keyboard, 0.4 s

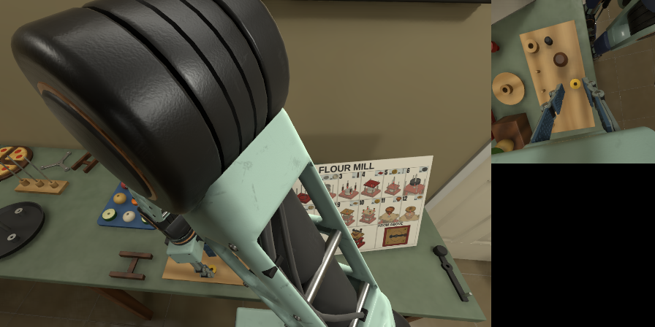R -101 638 233, 20 98 0, -3 0 -100, 45. Base. Head 4 46. Camera 707, 0 72 69, 100 0 0

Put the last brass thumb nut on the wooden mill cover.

> f10 s2
